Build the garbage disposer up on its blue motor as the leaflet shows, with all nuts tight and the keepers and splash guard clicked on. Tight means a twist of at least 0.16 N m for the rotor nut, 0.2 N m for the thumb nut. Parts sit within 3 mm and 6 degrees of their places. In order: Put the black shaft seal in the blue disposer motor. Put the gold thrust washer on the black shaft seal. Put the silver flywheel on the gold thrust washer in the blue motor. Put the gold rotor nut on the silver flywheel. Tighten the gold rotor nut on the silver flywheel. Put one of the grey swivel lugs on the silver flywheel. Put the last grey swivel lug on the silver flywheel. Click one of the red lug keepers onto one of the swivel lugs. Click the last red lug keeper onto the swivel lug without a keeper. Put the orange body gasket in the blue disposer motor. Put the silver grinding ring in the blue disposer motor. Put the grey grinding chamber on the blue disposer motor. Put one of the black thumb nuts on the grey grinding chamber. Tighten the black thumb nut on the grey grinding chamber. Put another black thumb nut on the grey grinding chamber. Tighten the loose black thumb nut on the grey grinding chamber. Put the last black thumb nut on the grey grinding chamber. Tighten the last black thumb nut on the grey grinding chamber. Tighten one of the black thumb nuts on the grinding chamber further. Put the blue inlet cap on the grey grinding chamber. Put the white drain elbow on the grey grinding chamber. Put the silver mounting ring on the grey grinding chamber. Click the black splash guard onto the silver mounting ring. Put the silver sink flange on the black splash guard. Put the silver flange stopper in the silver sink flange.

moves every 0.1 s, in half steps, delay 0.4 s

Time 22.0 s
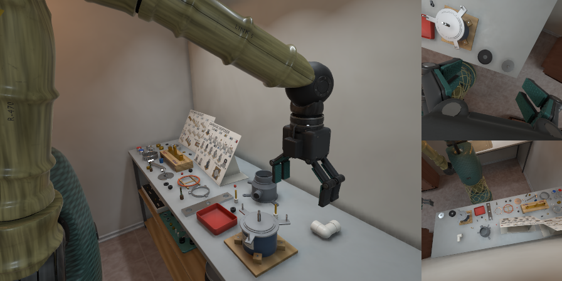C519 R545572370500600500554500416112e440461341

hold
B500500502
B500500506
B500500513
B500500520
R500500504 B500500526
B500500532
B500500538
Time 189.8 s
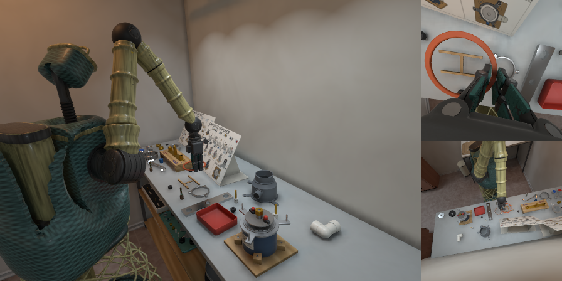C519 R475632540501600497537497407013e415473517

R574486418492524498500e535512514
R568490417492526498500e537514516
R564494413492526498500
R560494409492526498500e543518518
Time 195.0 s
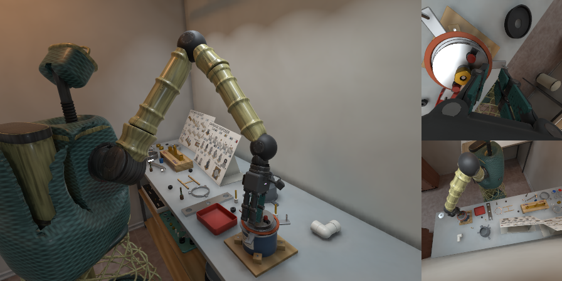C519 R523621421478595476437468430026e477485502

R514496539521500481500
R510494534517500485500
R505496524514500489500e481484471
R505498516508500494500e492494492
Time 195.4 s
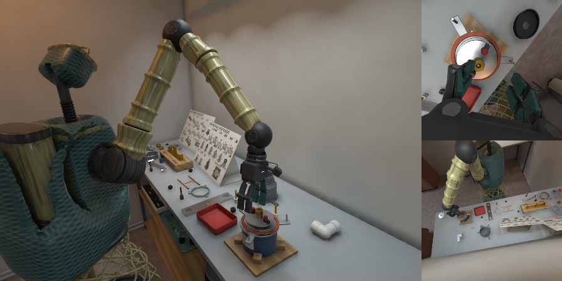C519 R525616429491599490434486426075e466474491

R502500508504500496500e496498496
Re498498498
R498498500
R500498502
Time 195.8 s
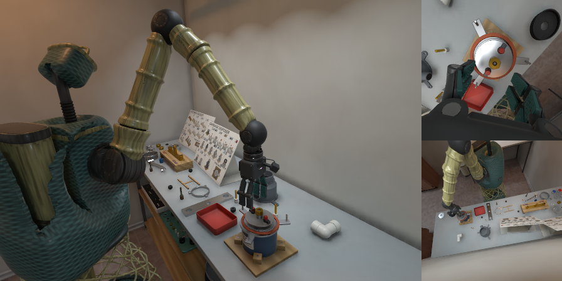C519 R527615434499600499433499426075e461470484

hold
hold
R529498487500486500460
R563500475500470500460e545516474
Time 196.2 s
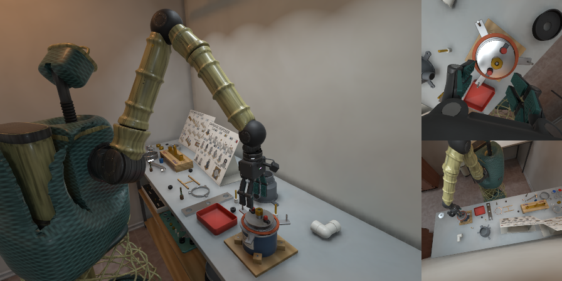C519 R527615434500600500433500426075e461470484

R588514466500458502460e571528467
R599530467500450500460e579530444
R583538472500454498466
R559538475500464498500
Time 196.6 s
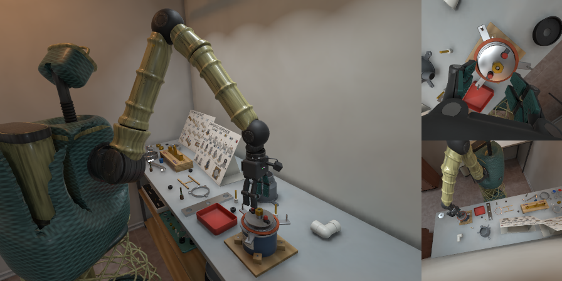C519 R531615433500600500439500421064e462470482

R539530484500474498500
R526520491500482498500
R512510495
hold
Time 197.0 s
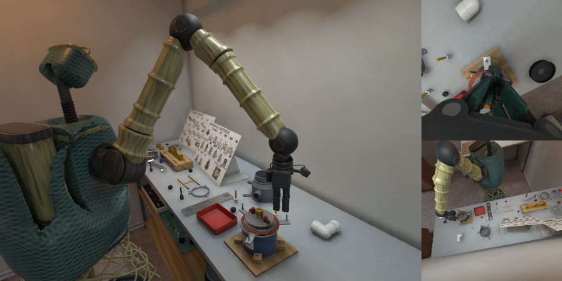C519 R552623425499600500471500404000e481478469

R498498502
hold
hold
R498514500
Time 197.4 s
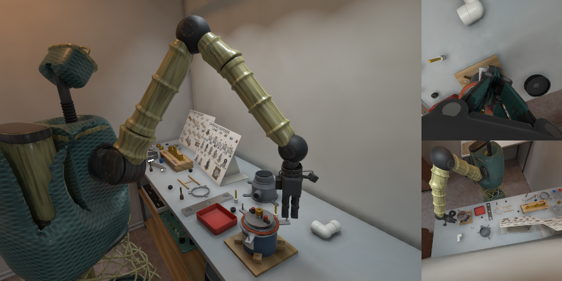C519 R555626424500600500479500402000e484480464

R496530500
R498538500
R498534502
R492520502
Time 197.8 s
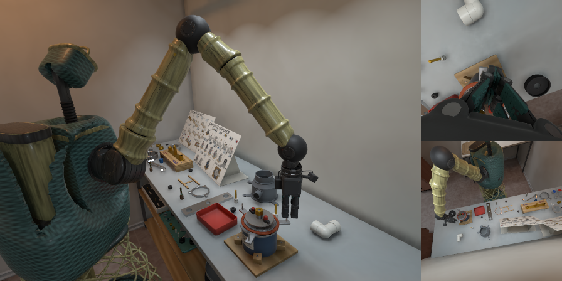C519 R555626424500600500479500402000e484480465

R488504503
R486498505
R488498505
R494500502
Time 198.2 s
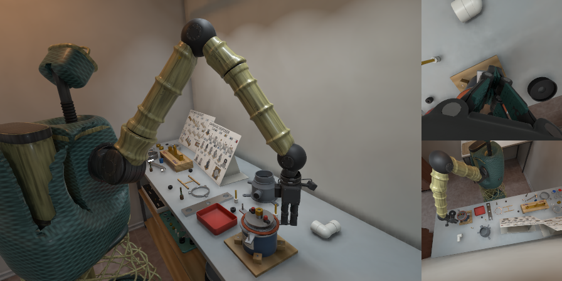C519 R555634424500600500479500402000e489483462

hold
R502496500
R508494498
hold
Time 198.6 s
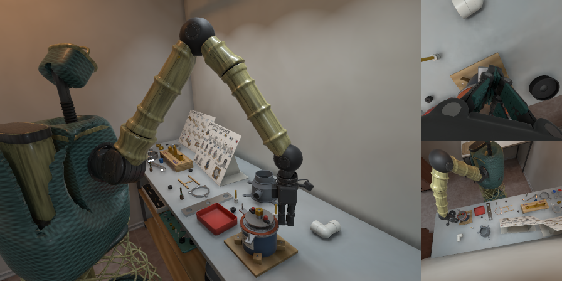C519 R553634425500600500479500402000e488482462

hold
hold
hold
hold
R500476500
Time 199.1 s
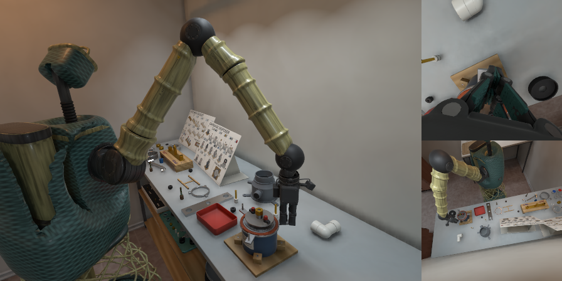C519 R554633425500600500479500402000e488482462

R498450500500500500540e471482523
R490430502500500500540e462480552
R478426507500500500540e455478556
R453444512500500500540e444470539
R425474516500500500538e444474543
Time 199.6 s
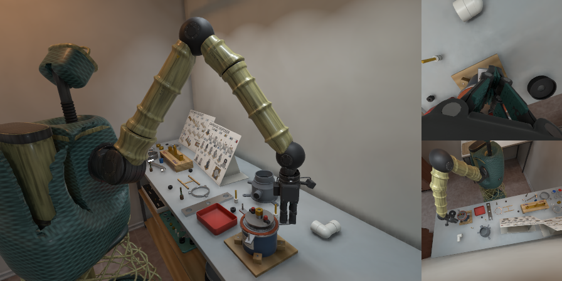C519 R554628424500600500479500402000e485480464

R413490518e448480552
R415492522e446480541
R427492519e451482524
R443492513e463490530
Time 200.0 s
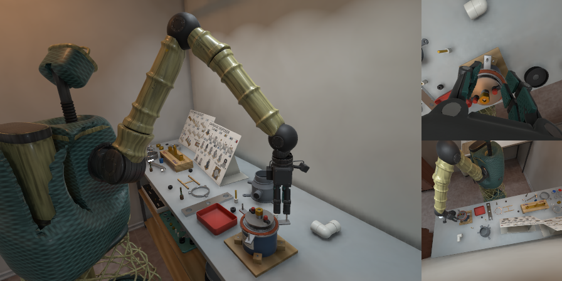C519 R547617426501600500479500402061e476476472

R460496510e480500535
R474498509e491504530
Re497504518
hold
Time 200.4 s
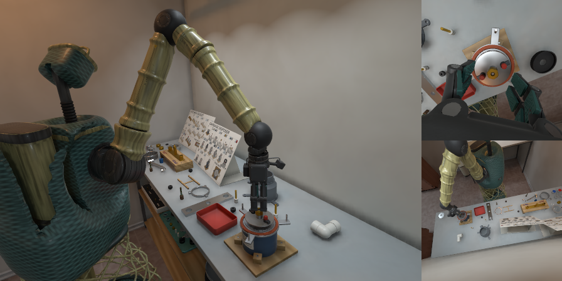C519 R529615430501600500479500402075e465471481

hold
R498500500
hold
hold
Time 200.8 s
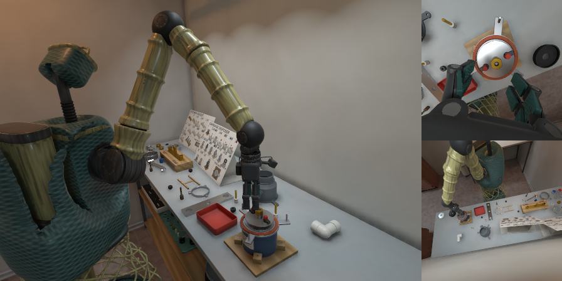C519 R525615431501600500479500402075e461471486

hold
Re497494484
Re492488468
Re490486462
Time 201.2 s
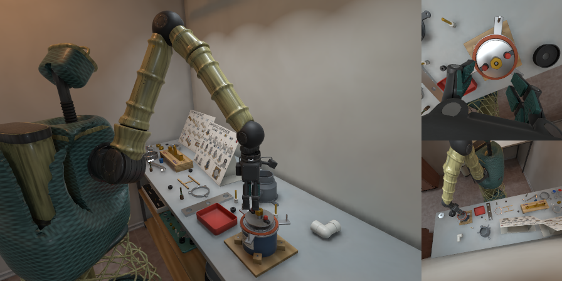C519 R525615431500600500479500402075e461471486

R500498504500500500460e488488469
R495500526500500500460e488498511
R491502555500500500460e482504547
R486504585498502500500e471506563
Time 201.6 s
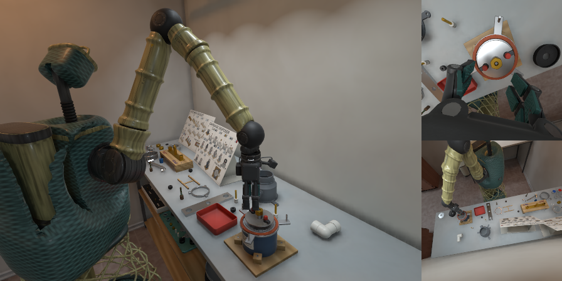C519 R525615431500600500479500402075e460470483

R483506603e463508568
R481506609502504500500e459508568
R481506609502504500468
R479506609502502500500
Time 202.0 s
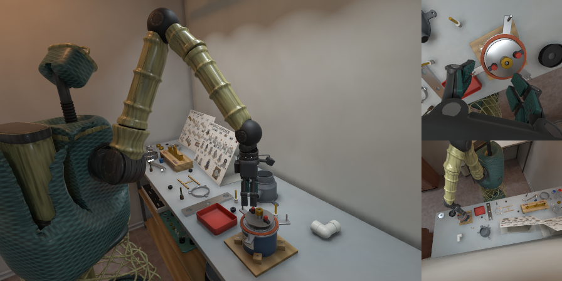C519 R524616440500600500479500402075e458469484

R477506609502502500500
R473506609
R469508610504504500500e441518561
R465508608e439518555
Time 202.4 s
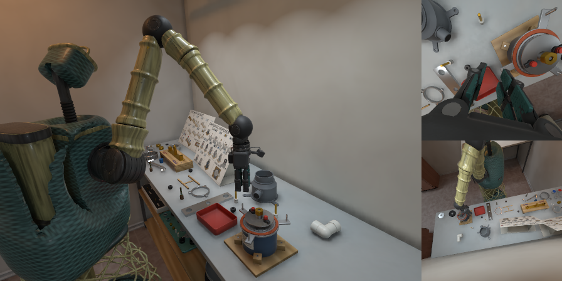C519 R519617466500600499476499403032e446472505

R463506608502504502500e440510537
R461504604e437510533
R459504600502502500500e441506523
R451506600502502500500e452488492
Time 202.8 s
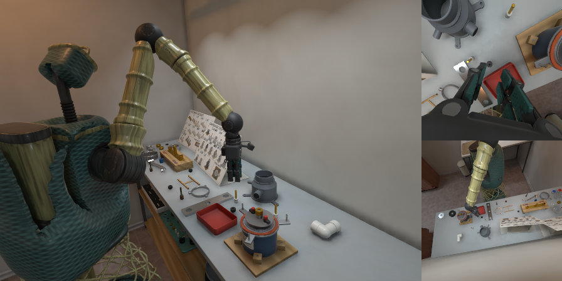C519 R513619490500600499474499403032e432476519

R447508601504504500500e466476468
R444506595e476474459
R442504593502502502500e484474459
R438504593502504502500e481482471
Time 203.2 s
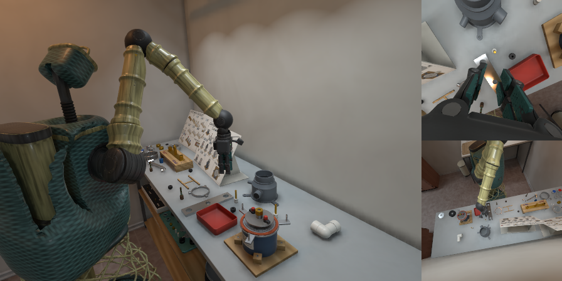C519 R503621512500600498472499404032e419478524

R434504589e479486477
R430504587502502500500e487484475
R428506585502502500500e499486474
R430506585504504502500e503490480
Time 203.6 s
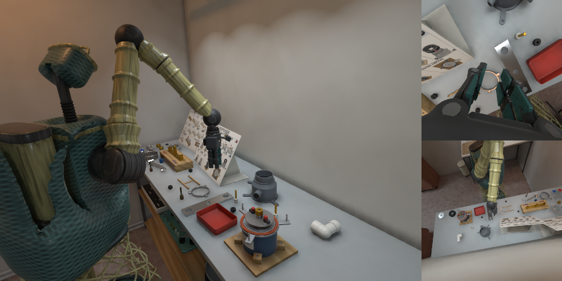C519 R492623530500600499470499405032e415474520

R428506585e498494490
R422506580502502502500e500496492
R417508576502504500500e506496492
R417508576e512496495
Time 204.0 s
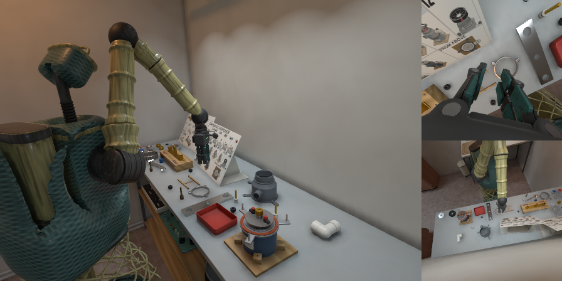C519 R475625551501600499467499406032e409472516

R417506576502502502500e516500501
R418506578502502502500e516504507
R418508578502504502500e519508513
R418506578e521510517
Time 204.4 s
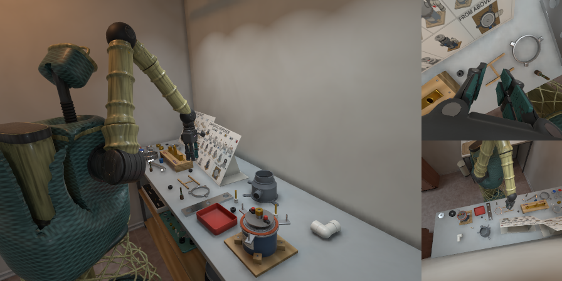C519 R457627568501600499465500406032e408472516

R417506576502502502500e521512521
R417504574502504502500e521516525
R416504576e521518527
R420504578502502502500e524522533
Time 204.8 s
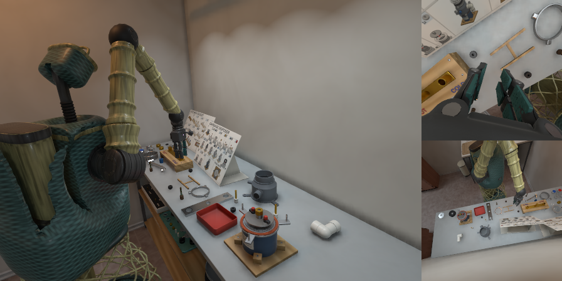C519 R439629585501600499463499407032e410474519

R422506580502504502500e526528539
R420508580e528532545
R417508576502502500500e526536547
R419508576502502500500e526540549
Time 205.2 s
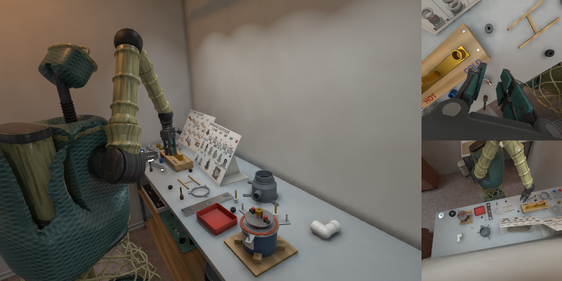C519 R421630601500600499461499408032e412479526

R419508576502504502500e516544551
R419508576e511548554
R417508576500502500500e513554555
R417510576500504500500e507560558
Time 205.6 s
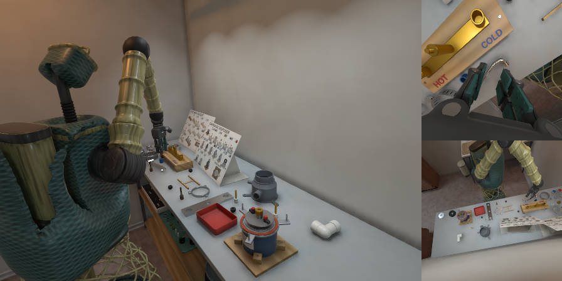C519 R403632618501600500459500409032e417487537

R418512578e497564556
R417514576502502502500e495570558
R421518574502502502500e493574556
R439528559502502500500e494568548
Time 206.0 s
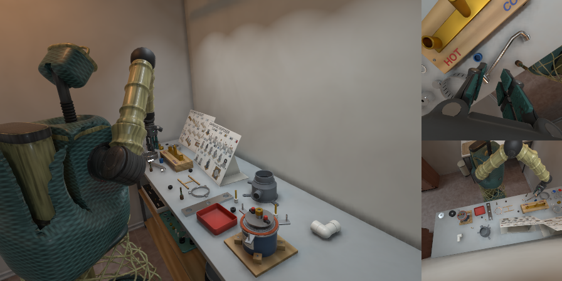C519 R385634634501600499457499410032e418499549

R460536538502502500500e492554536
R479536517e489534523
R494530506e494518510
R502518500
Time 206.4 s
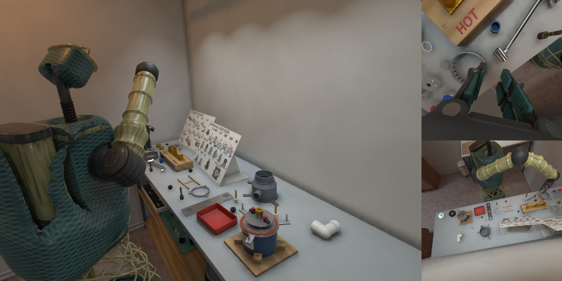C519 R369638650500600499455499411032e417515562

hold
hold
hold
hold
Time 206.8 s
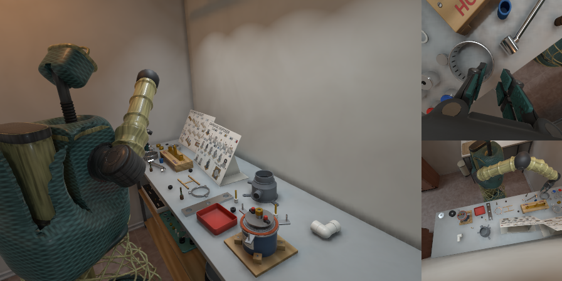C519 R366644652500600499455500411032e415520565

R500522500
R500544500
R500548500
R500536502e501520512
R502522500e502514508
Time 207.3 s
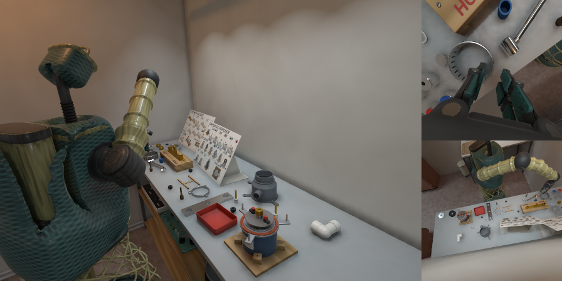C519 R366644652500600500455500411032e415520565

R502514498e502508504
R500508500
R500502500
hold
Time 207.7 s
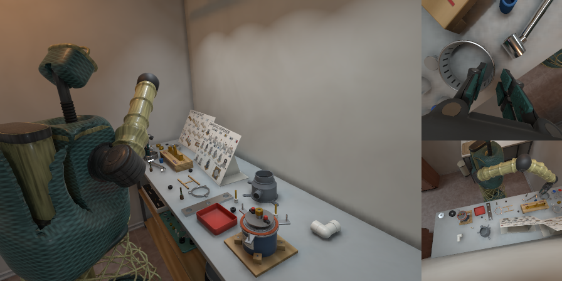C519 R366654652500600500455500411032e414525568

R500498500500500500468
hold
hold
hold
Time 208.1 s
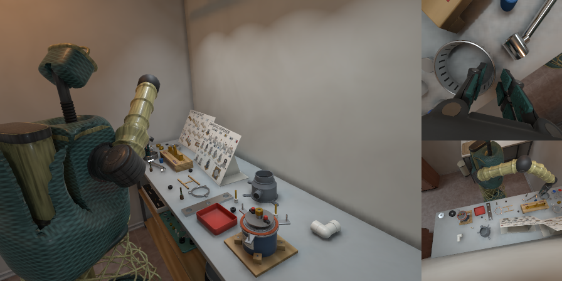C519 R366656652500600500455500411032e414526568

R500496500
R500480500
R500460500
R500450500
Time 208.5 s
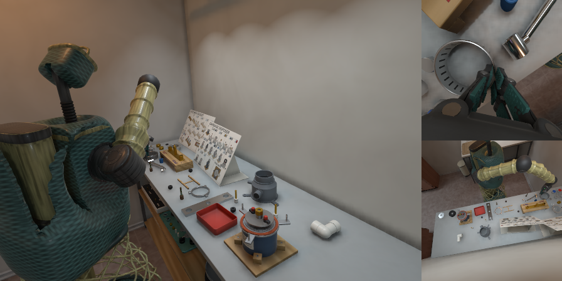C519 R366655652500600500455500411009e414526568

R500452498
R498470500
hold
hold
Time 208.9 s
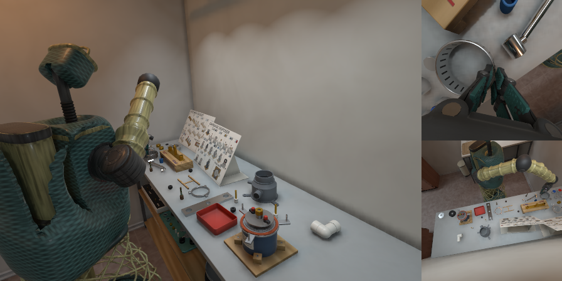C519 R366650652500600499455499411009e415522566

R500498500
hold
R500488498e504490498
R500476500e504478498
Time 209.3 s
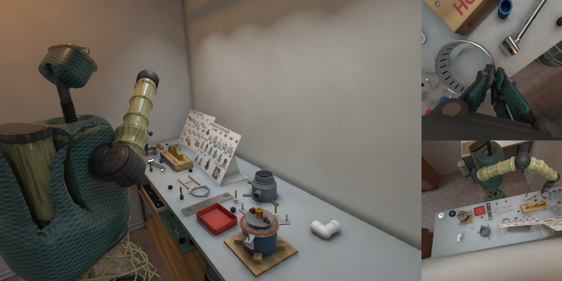C519 R366646652500600499455499411009e415521565

R500462500e502464498
R500452500e500454496
R500446500e498448494
R500452500e498452496
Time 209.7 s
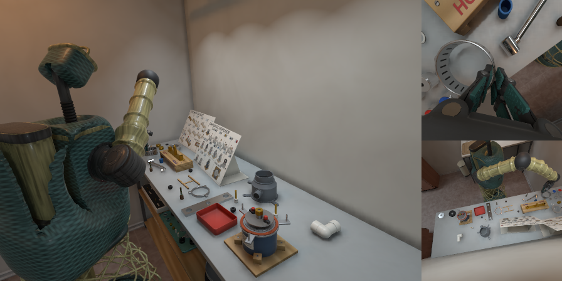C519 R366644652500600499455499411009e415519565

R500454498502500498500e498454498
R500456500e498454498
R500454500e498454498
R500458498e500456498
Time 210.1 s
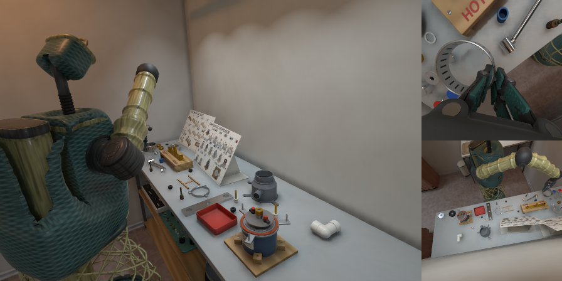C519 R366635652500600499455499411009e415511565

R500458500e500456498
R500456500e498454498
R500454500502500500500e498452498
R500458498e498454498
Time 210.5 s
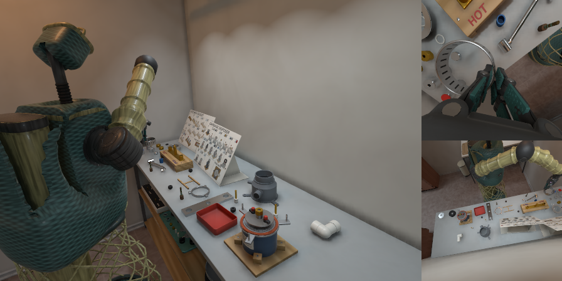C519 R366625652500600500455500411009e415500565

R500470498e498464502
R500484500e498482502
Re500496502
hold
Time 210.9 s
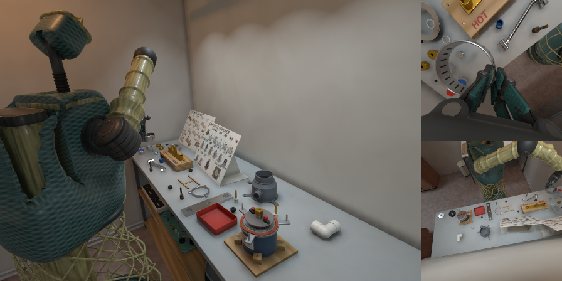C519 R366617652500600500455500411009e415492565

hold
hold
R517496479502504500500
R538496456502506500500
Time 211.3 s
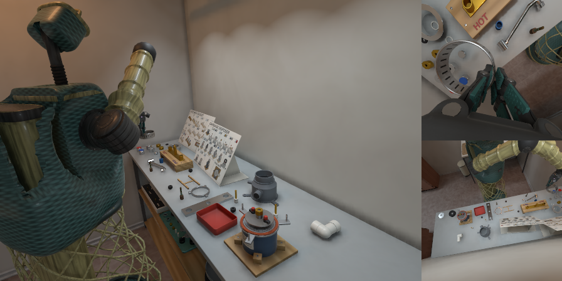C519 R366613652500600500455500411009e416488566

R561496435502506500500
R572496422500508500500
R576496418500508500500e550448456
R576494416498508498500e550450456
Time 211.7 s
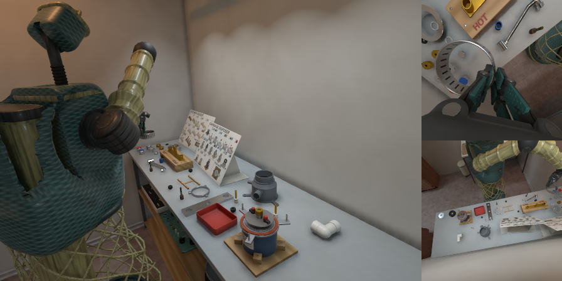C519 R367613651500600500454500411009e416487565

R574494416498508498500e542452454
R574494418500508498500e538454452
R572496418500510498500
R570496417500510500500
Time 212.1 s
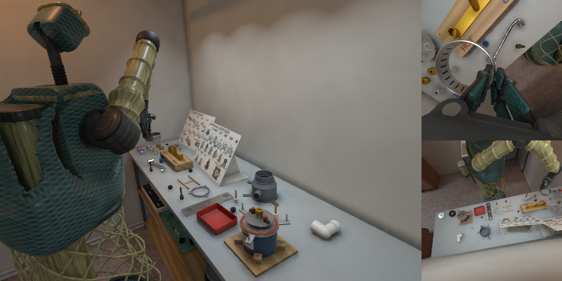C519 R384613633499600501448500414009e428473553

R572496416500508500500e512456451
R574496418500508498500e508458452
R574496420500508498500e518466453
R575500424500508498500e528472455
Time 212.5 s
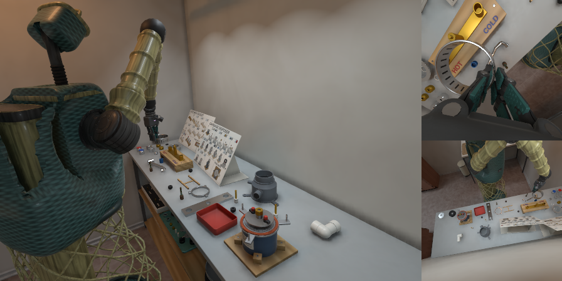C519 R398613617500600501443500418009e435465545

R579500426500510498500e534476456
R579498424500510498500e534478454
R577494424500508498500e534478450
R577494426500508498500e534480450
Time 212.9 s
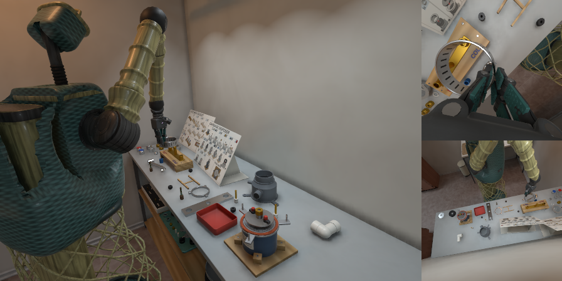C519 R417613597499600501438500422009e442455532

R579494426500508498500e534482448
R581496426500508498500e536486448
R583494428500508498500e537486446
R583492430500508498500e539490444
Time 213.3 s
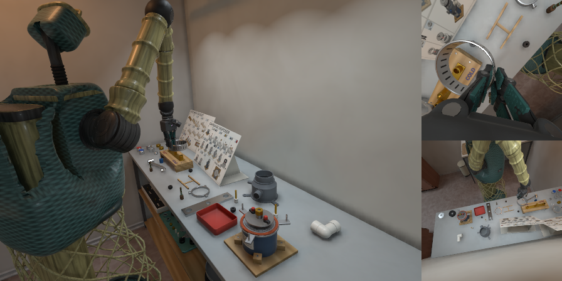C519 R434613580500600501432500426009e451450521

R585492432500508498500e539490442
R587494436500508498500e541494442
R591496438498510498500e543498442
R593496438498510498500
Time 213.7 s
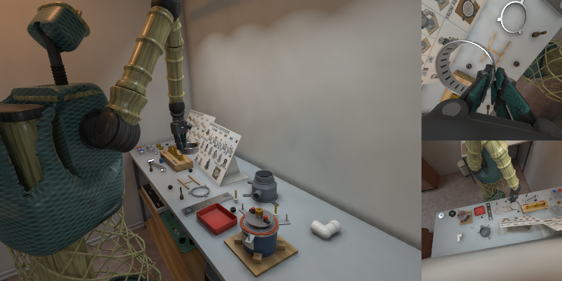C519 R452613564499600501428500431009e461447508

R591494438500508498500
R589494436500508498500e539500432
R585494432500508496500e535504430
R583492430500508496500
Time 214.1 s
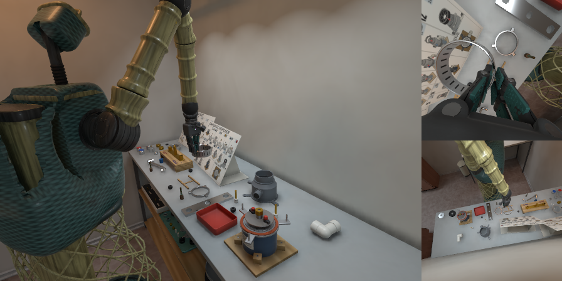C519 R471612550499600500423499436009e473447494

R577490424500508498500
R572490420500508498500e520500423
R568490413500508496500e512502421
R564488407500510496500e504500418
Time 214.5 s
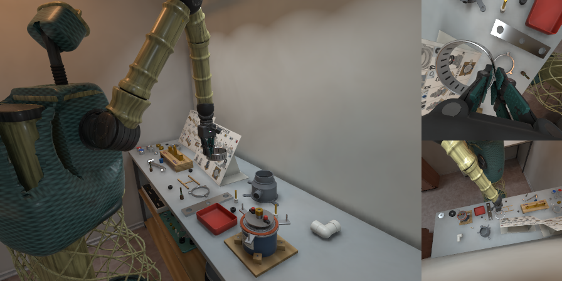C519 R490612535499600500419500441009e482448477

R558488405500510498500e498498416
R553488403498508498500e489496436
R547492402498508496500e474484465
R543492400498508496500e467478482
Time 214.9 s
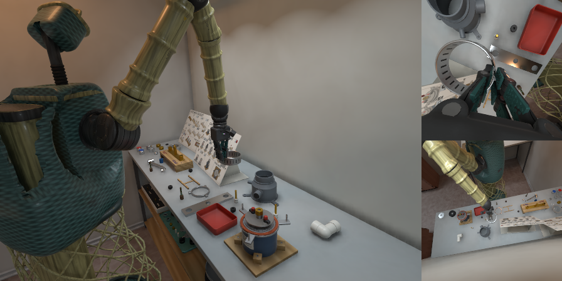C519 R506611517499600501416500446009e487448457

R539490396498508498500e462476502
R535488392500508498500e459474518
R525488393498508496500e459474526
R513488393498510496500e463478526
